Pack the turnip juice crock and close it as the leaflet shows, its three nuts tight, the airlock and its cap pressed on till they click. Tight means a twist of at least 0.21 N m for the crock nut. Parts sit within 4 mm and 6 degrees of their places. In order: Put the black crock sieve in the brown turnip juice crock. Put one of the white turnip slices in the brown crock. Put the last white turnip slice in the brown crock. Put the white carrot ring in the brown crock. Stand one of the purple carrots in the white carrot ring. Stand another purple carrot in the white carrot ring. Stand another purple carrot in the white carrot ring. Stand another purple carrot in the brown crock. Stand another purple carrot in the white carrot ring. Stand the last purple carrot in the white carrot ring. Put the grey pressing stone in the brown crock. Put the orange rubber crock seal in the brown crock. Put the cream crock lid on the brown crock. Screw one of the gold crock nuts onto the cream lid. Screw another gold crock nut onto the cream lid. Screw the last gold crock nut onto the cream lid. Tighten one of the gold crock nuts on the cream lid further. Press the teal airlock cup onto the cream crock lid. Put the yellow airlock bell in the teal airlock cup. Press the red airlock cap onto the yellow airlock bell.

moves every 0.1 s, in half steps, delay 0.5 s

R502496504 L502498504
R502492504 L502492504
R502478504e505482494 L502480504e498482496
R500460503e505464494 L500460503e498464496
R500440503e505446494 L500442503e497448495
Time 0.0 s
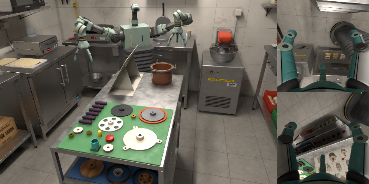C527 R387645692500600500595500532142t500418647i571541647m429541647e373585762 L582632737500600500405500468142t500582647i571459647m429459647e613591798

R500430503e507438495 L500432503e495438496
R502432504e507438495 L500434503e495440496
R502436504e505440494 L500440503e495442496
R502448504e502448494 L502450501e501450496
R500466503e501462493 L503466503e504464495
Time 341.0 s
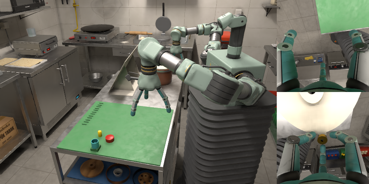C527 R569651662500600500574500568044t500470647i526515647m474515647e639585654 L509615447500600500488500599142t500582647i571459647m429459647e562574404

R501496498500434500500t500513500i489494500
R501496498500470500500m508495500
Rt500504497i495497497m504497497
Rt500509495i490493493m510495494
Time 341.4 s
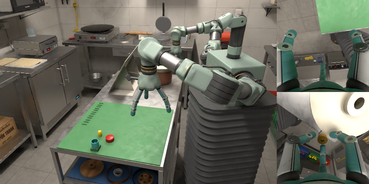C527 R569651662500600500501500600044t500470647i526515647m474515647e638581653 L509615447500600500488500599142t500582647i571459647m429459647e562574404

Rt500511493i487491491m513493492
Rt500509496i490493494m509495495
Ri491493495
R504494498500522500500m508496496e499510504
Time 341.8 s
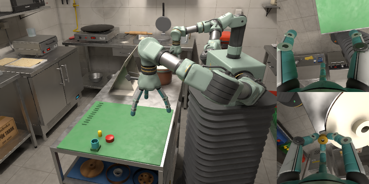C527 R569650662500600500454500589025t500479648i518511648m483510647e638579653 L509615447500600500488500599142t500582647i571459647m429459647e562574404

R503494500500564500500
R503496500500604500500
R503496500502628501500e501518506
R503496497502636501500t500510496i489494495m508494496
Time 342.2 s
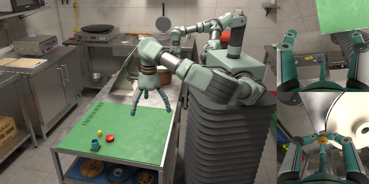C527 R569651662500600500453500588023t500480646i517510646m484509646e637579653 L509615447500600500488500599142t500582647i571459647m429459647e562574404

R503496497502636501500t500511495i488493494m510493495
R503494500500638500500t500513495i486492493m511492494e502520507
R503494500500638500500t500513494i485491492m512492493
R503494500500638500500t500509496i491494495m507495496e501526508
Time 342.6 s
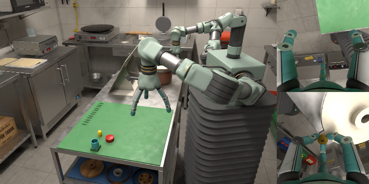C527 R569651662500600500488500599023t500479646i518509646m484510646e638581653 L509615447500600500488500599142t500582647i571459647m429459647e562574404

R501494498500638500500t500511495i489494494m509494495
R501494498500638500500t500512495i488493494m511493494
R501494498500638500500t500513494i487492493m513492493e498528509
R501494498502638501500i487491493
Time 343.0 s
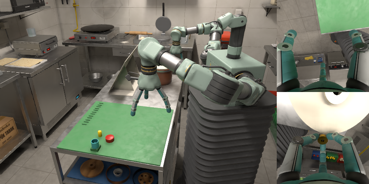C527 R569651662500600500561500580023t500480646i517509646m484509646e638584654 L509615447500600500488500599142t500582647i571459647m429459647e562574404

R501494498502638501500
R501494498500638500500e496528507
R503494497500636500500
R504496498500636500500
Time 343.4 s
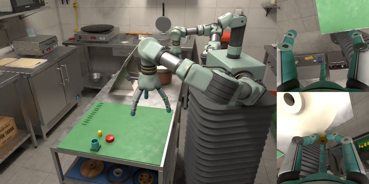C527 R568651662500600500599500514023t500480646i517510646m483509646e639588655 L509615447500600500488500599142t500582647i571459647m429459647e562574404

R504496498500638500500e494532508
R504496498500638500500
R503494500500638500500
R503494500500638500500e491532508
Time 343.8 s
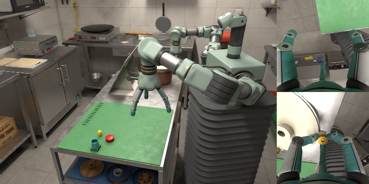C527 R568651662500600500580500440023t500480646i517510646m484510646e639592656 L509615447500600500488500599142t500582647i571459647m429459647e562574404

R503494500498638499500
R503496500500638500500
R503496500500638500500e486530507
R503494500500638500500i486490492m512490493
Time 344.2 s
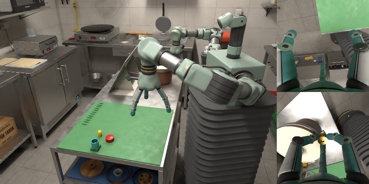C527 R568651662499600500515500401023t500480646i517510646m484510646e639597657 L509615447500600500488500599142t500582647i571459647m429459647e562574404

R503494500500638500500e489536507
R503494500500638500500
R504494498500638500500
R504494498500614500500
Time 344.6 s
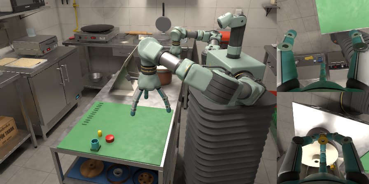C527 R568651662500600500441500419023t500481646i517510646m484510646e638602658 L509615447500600500488500599142t500582647i571459647m429459647e562574404

R504494498500572500500
hold
hold
hold
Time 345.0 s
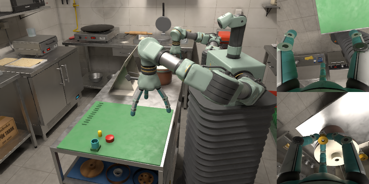C527 R568651662500600500401500484023t500481646i518509646m484510646e637608659 L509615447500600500488500599142t500582647i571459647m429459647e562574404

hold
R503494497500494500500t500509496i488493494m508492495
R503492497500480500500t500503499i496498499m503497499
R503492497500442500500t500499500i501500500m499500500e496492502
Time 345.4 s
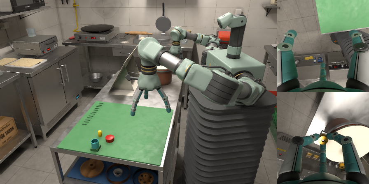C527 R569651662500600500403500525023t500481646i518509646m484510646e637611659 L509615447500600500488500599142t500582647i571459647m429459647e562574404

R503492497500402500500t500498500i502501500m498501500
R503494497500372500500t500497499i503501499m498502499
R503496497502358501500t500496500i504501500m498503500
R503498497500356500500t500493500i506503500m493505500e505466497
R501498498502354501500i505503500
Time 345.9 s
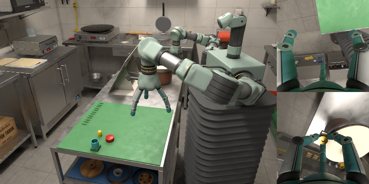C527 R568651662500600500403500523024t500480646i518510647m484510646e636611659 L509615447500600500488500599142t500582647i571459647m429459647e562574404

R501498498500354500500t500496500m495502500
R503498500500354500500e504466495
R503496497500354500500i501501500
R503496497502354501500
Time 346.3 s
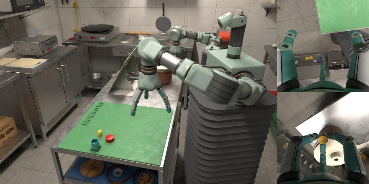C527 R569650662500600500407500462031t500477646i521511646m481512646e637606659 L509615447500600500488500599142t500582647i571459647m429459647e562574404

R503496497502354501500e502466494
R503496500502354501500
R503496500500354500500e498474496
R503496500500354500500
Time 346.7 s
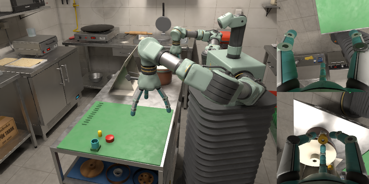C527 R568650662500600500465500406043t500471646i526514646m474515646e638601658 L509615447500600500488500599142t500582647i571459647m429459647e562574404

R501496498500354500500
R501496498500354500500e495474496
R501498498500354500500
R501498498502354501500
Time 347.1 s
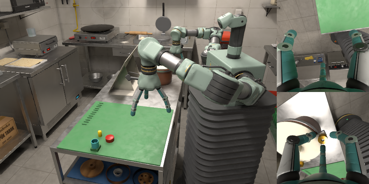C527 R568650662500600500546500411044t500471646i526515646m474515646e639595657 L509615447500600500488500599142t500582647i571459647m429459647e562574404

R501498498502354501500e497476495
R503496497502354501500
R503496497500354500500e495480496
R501496498500354500500
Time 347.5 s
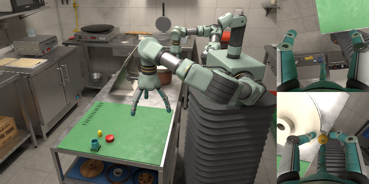C527 R568650662500600500596500473044t500471646i526515646m474515646e639590656 L509615447500600500488500599142t500582647i571459647m429459647e562574404

R501496498500354500500
R503496500500354500500e494480495
R504496498500354500500
R504496498500362500500t500503500i497498500m503498500
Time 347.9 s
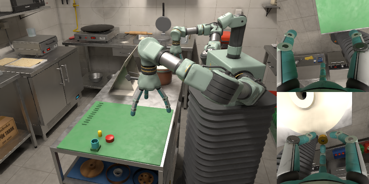C527 R568650662500600500585500553044t500471646i526515646m474515646e638586655 L509615447500600500488500599142t500582647i571459647m429459647e562574404

R504498498500394500500t500511500i490494500m510495500e496490499
R503498500500434500500t500511500i490494500m510495500
R501498498t500511500i489494500m510494500
Rt500502499i496498498m503498498
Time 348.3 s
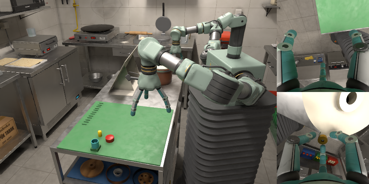C527 R568650662500600500518500598044t500471646i526515646m474515646e638582654 L509615447500600500488500599142t500582647i571459647m429459647e562574404

Rt500512493i485491490m515491491
Rt500522486i474484480m527485480
Rt500526484i470482476m531483476
R503496500502498501500i471483478m530483477
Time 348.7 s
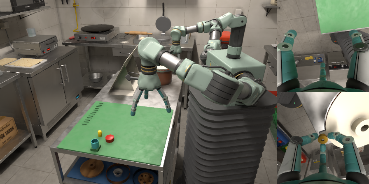C527 R568650662500600500455500589027t500479647i519511647m481511646e638580653 L509615447500600500488500599142t500582647i571459647m429459647e562574404

Rm530483478
hold
hold
R503494500500540500500
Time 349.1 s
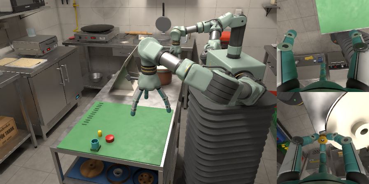C527 R568650662500600500451500587023t500480646i516509645m483509645e637580653 L509615447500600500488500599142t500582647i571459647m429459647e562574404

R503494500500580500500
R503496500500614500500e501516506
R503496500500624500500
R503496500500628500500
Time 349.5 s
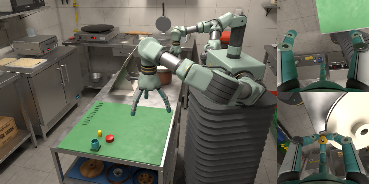C527 R568651662500600500450500587022t500481645i516509645m484510645e638580653 L509615447500600500488500599142t500582647i571459647m429459647e562574404

R503494500500628500500m528481479e501518506
R503494500500628500500
R503496500502628501500
R504496498502628501500e503520505
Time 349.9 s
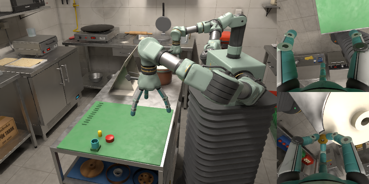C527 R568651662500600500482500598022t500481645i517508645m485510645e638580653 L509615447500600500488500599142t500582647i571459647m429459647e562574404

R504496498500628500500
R504496498500628500500e501528508
R504496498500622500500
R504494498500598500500
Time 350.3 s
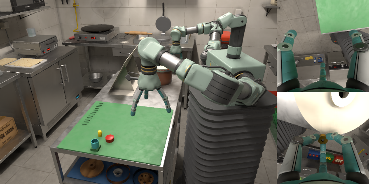C527 R568651662500600500551500586022t500481645i517508645m484510645e638584654 L509615447500600500488500599142t500582647i571459647m429459647e562574404

R504494498500570500500
R504494498500548500500i470485478m527480478
R504496498500538500500
R504496498500534500500
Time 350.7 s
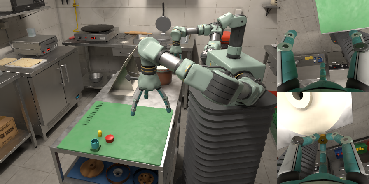C527 R568651662500600500595500530022t500481645i517508645m484510645e639587655 L509615447500600500488500599142t500582647i571459647m429459647e562574404

R503496500500534500500
R504494498500534500500
R504496498500534500500e496514505
R504496498500534500500
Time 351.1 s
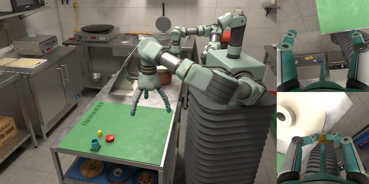C527 R568651662500600500599500484022t500481645i517508645m484510645e639590655 L509615447500600500488500599142t500582647i571459647m429459647e562574404

R504494498500534500500
R504494498500534500500
R504494498500534500500
R504494498500534500500
